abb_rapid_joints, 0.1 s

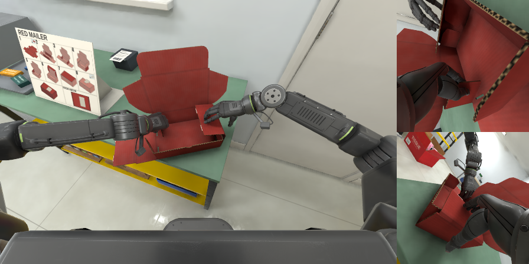R joints 58 51 -66 106 108 -49 -59, 478 -76 849, 16 32 -93, -5 95 32, 81, tips 13 -10 103, 18 89 104, 3 90 105, -11 90 102, -23 85 87. L joints 78 58 -101 127 30 -50 19, 485 156 804, 44 27 -86, -49 87 3, 0, tips 13 -34 104, 18 -44 106, 3 -43 105, -10 -42 102, -23 -40 91. Torso joints 623. Base. Head 0 54. Camera 126 0 1283, 58 0 -81, 0 -100 0
T_ROB_R: MoveAbsJ [57.9,50.7,-66.2,105.6,108.2,-48.5,-58.7], vmax, fine, tool0;
T_ROB_R: g_MoveTo 80.6;
T_ROB_R: Set_thumb [12.7,-10.3,103.3];
T_ROB_R: Set_index [17.9,89.5,104.0];
T_ROB_R: Set_middle [3.3,89.8,105.1];
T_ROB_R: Set_ring [-10.6,90.2,102.0];
T_ROB_R: Set_little [-22.6,85.2,87.1];
T_ROB_L: MoveAbsJ [78.1,58.2,-100.9,126.7,30.4,-50.1,18.9], vmax, fine, tool0;
T_ROB_L: g_MoveTo 0.0;
T_ROB_L: Set_thumb [12.7,-34.0,104.4];
T_ROB_L: Set_index [18.1,-43.5,105.6];
T_ROB_L: Set_middle [3.2,-43.2,105.1];
T_ROB_L: Set_ring [-9.9,-42.3,101.7];
T_ROB_L: Set_little [-22.7,-40.5,90.9];
Set_torso [623.0];
Set_base [0.0,0.0,0.0];
Set_head [-0.1,54.4];

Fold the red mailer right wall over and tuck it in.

T_ROB_R: MoveAbsJ [61.7,52.8,-71.8,112.5,95.3,-43.0,-39.8], vmax, fine, tool0;
T_ROB_R: Set_thumb [12.7,-10.3,103.5];
T_ROB_R: Set_index [18.2,92.2,102.8];
T_ROB_R: Set_ring [-10.5,90.0,101.8];
T_ROB_R: Set_little [-23.1,87.8,85.5];
T_ROB_L: MoveAbsJ [77.9,58.1,-100.9,126.4,30.2,-49.9,18.9], vmax, fine, tool0;
T_ROB_L: g_MoveTo 0.5;
T_ROB_L: Set_thumb [15.8,-67.1,85.3];
T_ROB_L: Set_index [15.2,-19.1,90.9];
T_ROB_L: Set_middle [3.7,-37.3,102.2];
T_ROB_L: Set_ring [-9.4,-40.8,101.3];
T_ROB_L: Set_little [-22.2,-39.6,90.7];
Set_head [-0.2,54.3];
